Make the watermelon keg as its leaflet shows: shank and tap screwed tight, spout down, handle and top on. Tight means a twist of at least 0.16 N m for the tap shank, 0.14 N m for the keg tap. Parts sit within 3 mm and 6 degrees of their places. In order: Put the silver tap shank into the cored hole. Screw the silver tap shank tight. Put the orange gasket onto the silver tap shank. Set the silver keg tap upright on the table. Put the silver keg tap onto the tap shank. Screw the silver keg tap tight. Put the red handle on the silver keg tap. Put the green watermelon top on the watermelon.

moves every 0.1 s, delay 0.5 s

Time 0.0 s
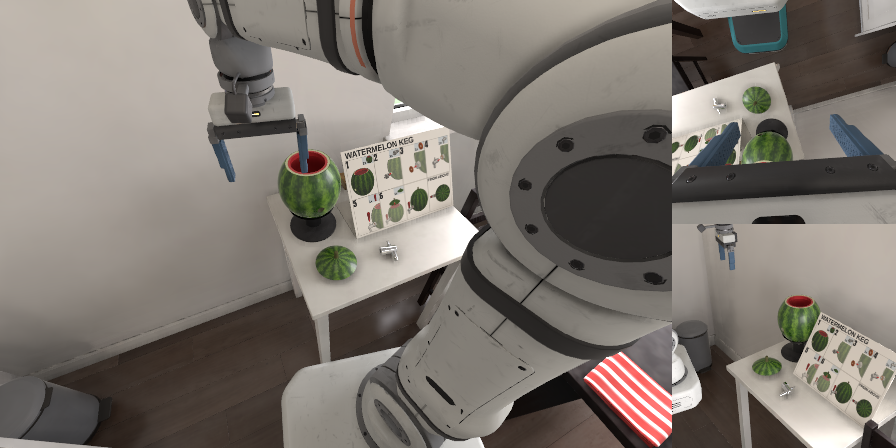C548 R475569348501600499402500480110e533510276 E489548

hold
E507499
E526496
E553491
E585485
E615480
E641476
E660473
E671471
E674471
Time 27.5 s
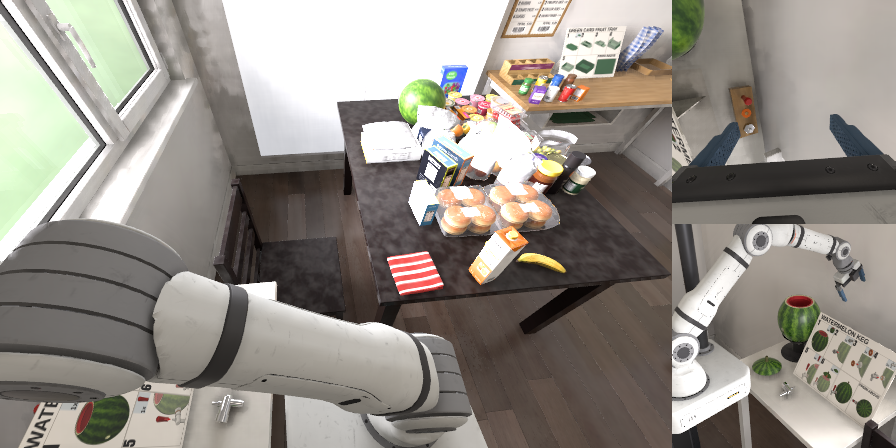C550 R345616266451587494414451490110e464539272 E490550

R501500509500501500500 B497453516
R501499504500501500500 B497454517
R500499505500502500500 B498454515
R500500513 B498454518
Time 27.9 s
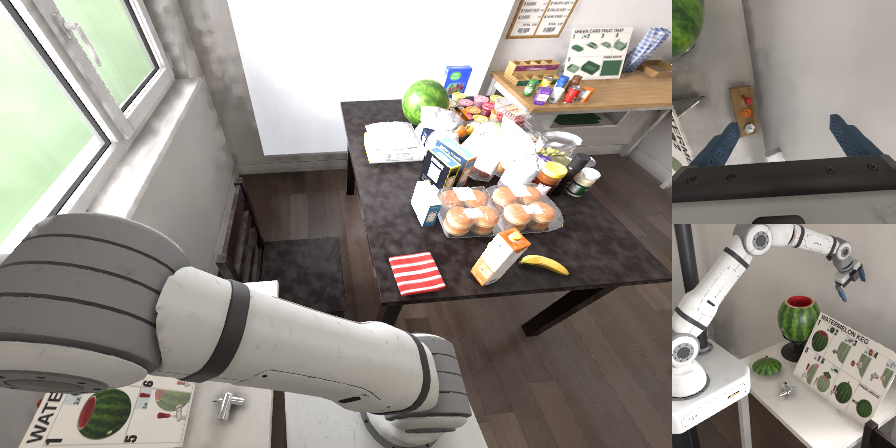C550 R345616269451587494414451491110e464539274 E490550

R500501511500502500500 B497454522
R501500503 B497455523
R500500505 B497455521
R500500515500502500500 B498455524
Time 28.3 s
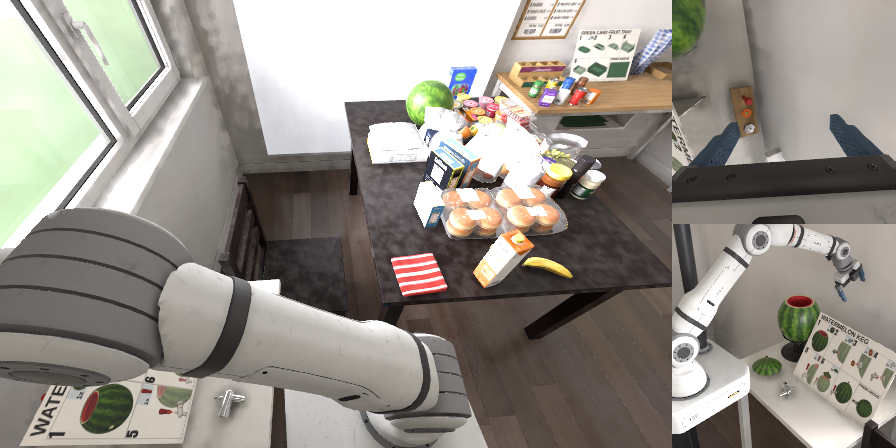C550 R345616272451587495413451493110e464539275 E490550

R501500513 B498455526
R502499509500502500500 B497455530
R501500507 B497455532
R501500510500502500500 B498456531
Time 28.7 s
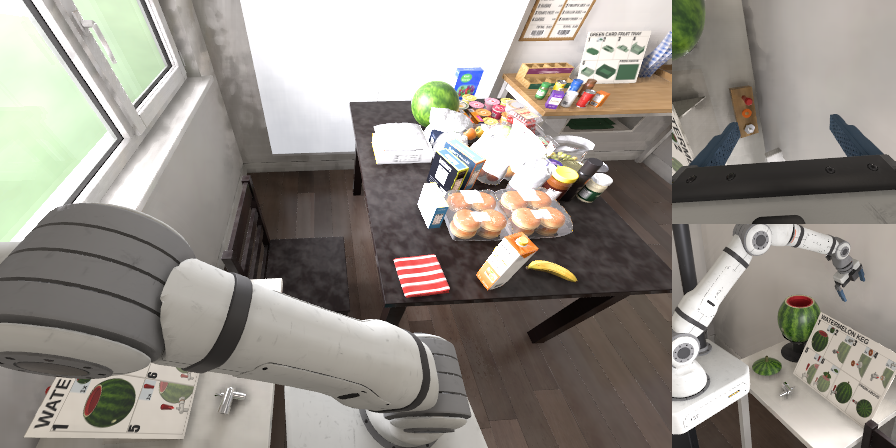C550 R345617275451587496413451494110e464539276 E490550

R501500517500502500500 B498456534
R501500515500502500500 B497456537
R502499510500502500500 B497456537
R502500515500503500500 B498457536
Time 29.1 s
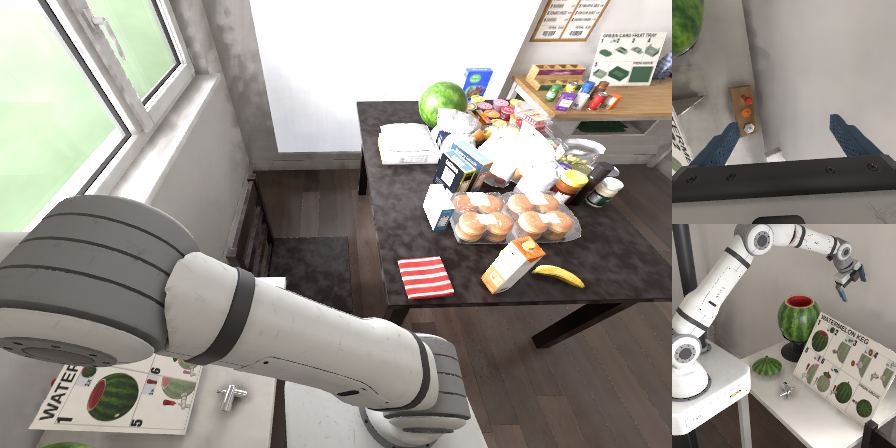C550 R346616279451587497413451497110e464539278 E490550

R502501523500504500500 B499457537
R504500523500503500500 B499456540
R504500517500503500500 B499456544
R504499514500503500500 B498457544
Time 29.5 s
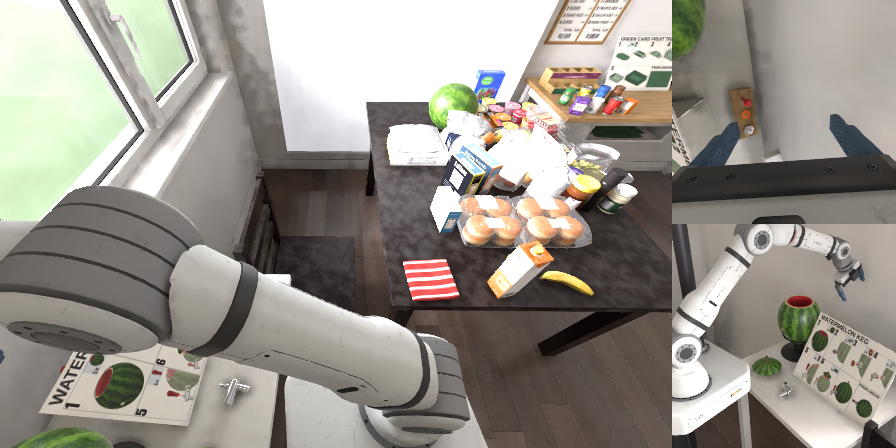C550 R346616285450587499413450499110e464539280 E490550

R503501519500503500500 B498458544
R504501522500503500500 B499458543
R506500526500504500500 B500458543
R506500527500504500500 B500458547
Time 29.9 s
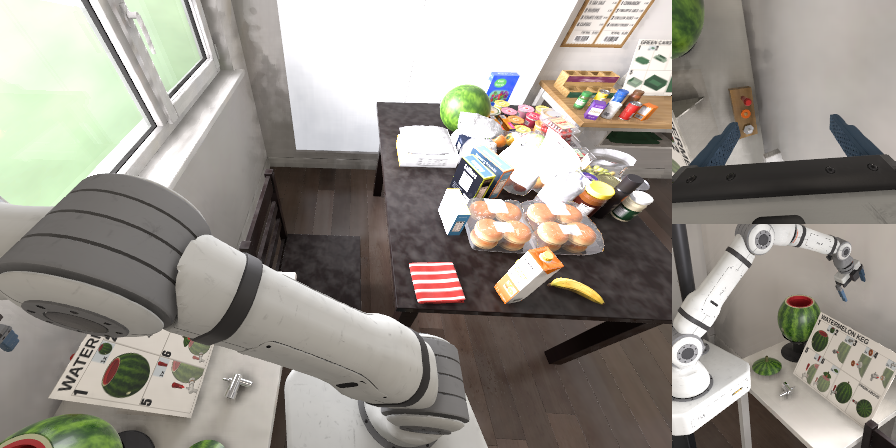C550 R348616292450587501413450503110e465538282 E490550

R505500521500504500500 B499458549
R505499518500504500500 B499458549
R506499523501504500500 B500459547
R507500530500504500500 B501459549
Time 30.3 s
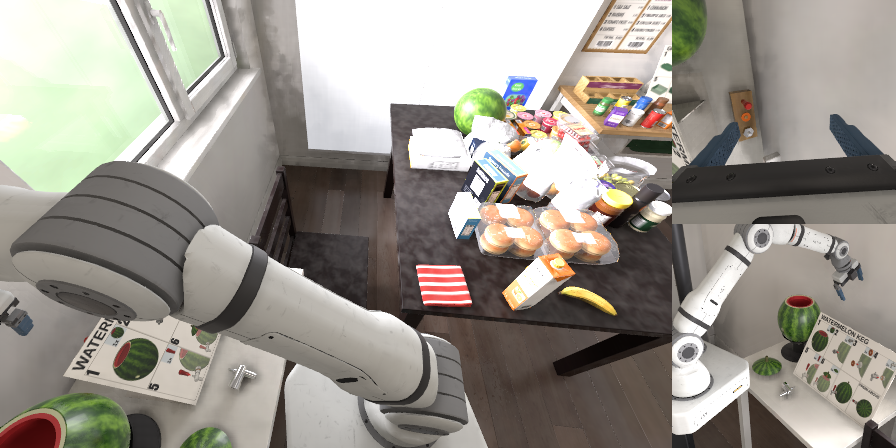C550 R349617301450587503413450507110e466537285 E490550

R508501528500504500500 B500459550
R509499523500504500500 B500459553
R509500522500504500500 B500460552
R509500527500505500500 B501461550
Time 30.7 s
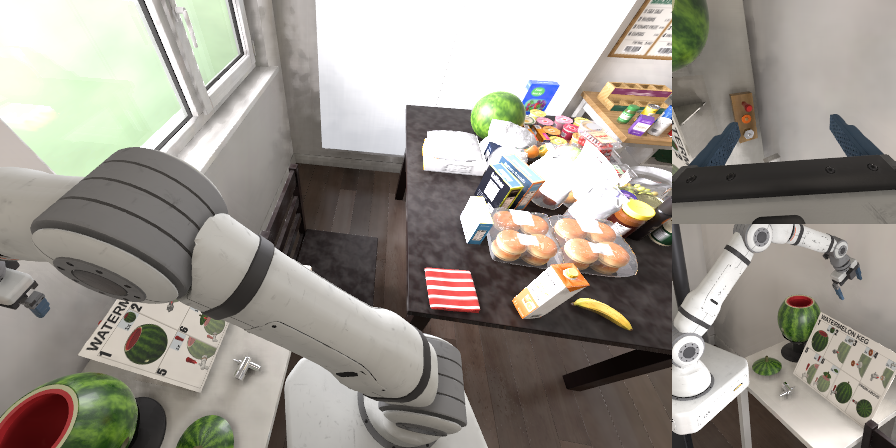C550 R351616310451587506414450512110e467537289 E490550

R510500531500505500500 B502461553
R511500527500505500500 B501461556
R511500523500505500500 B501461557
R511500523501505500500 B501462554
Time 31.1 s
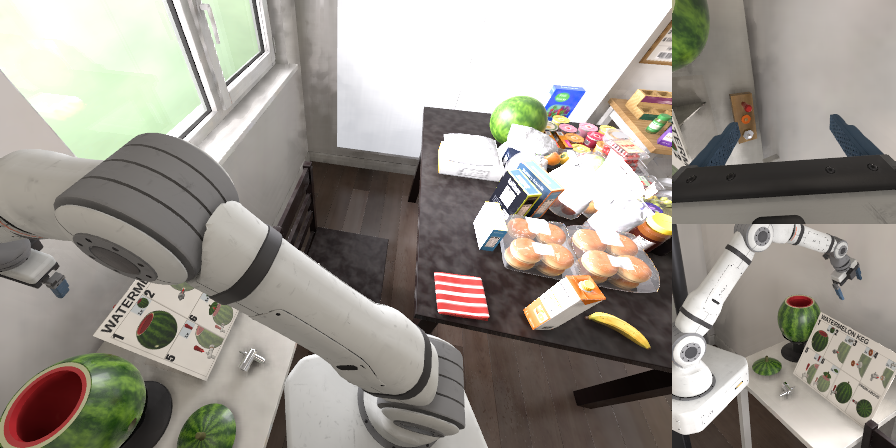C550 R354616319451587508415450516110e469536292 E490550

R513501532500505500500 B502463554
R514501532500505499500 B502463554
R516498531500506500500 B502463555
R515499528500505500500 B502464556
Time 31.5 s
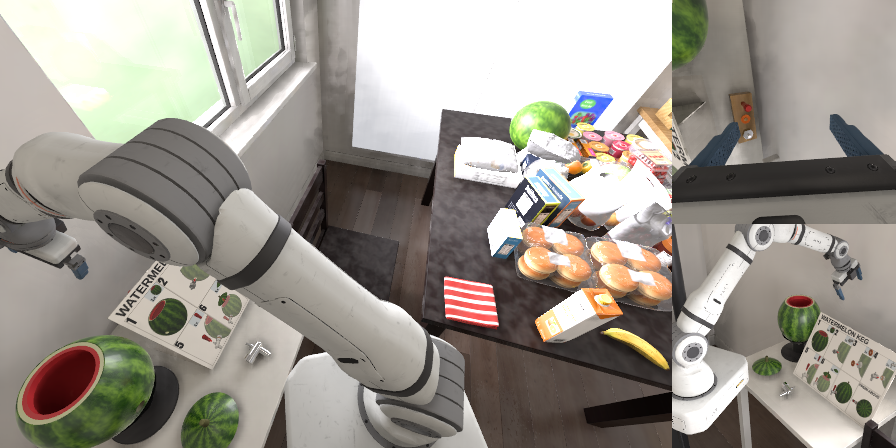C550 R359616331451587512416450523110e471535297 E490550

R514500527500505500500 B502464557
R516500528500505500500 B502465556
R517500529501505500500 B503465556
R518500529501506500500 B504466557
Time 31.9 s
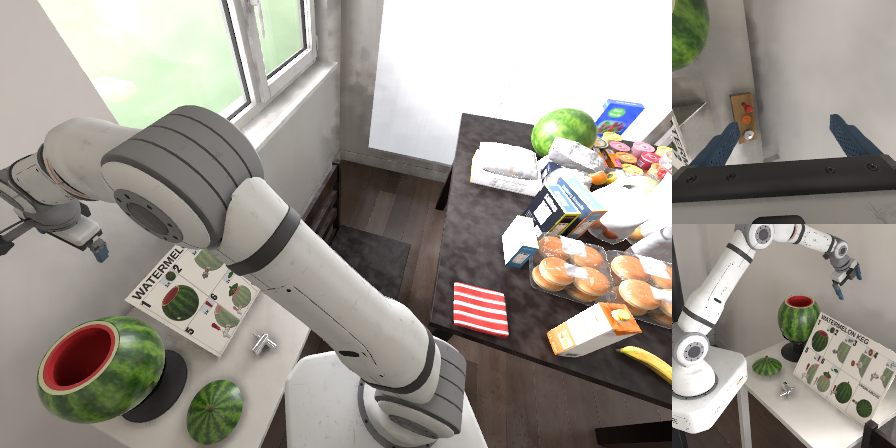C550 R364616343453587515418450529110e473535300 E490550

R517501528500506500500 B504466559
R517500525500505500500 B503466561
R518499524500505499500 B503467560
R519500526500505499500 B504468558
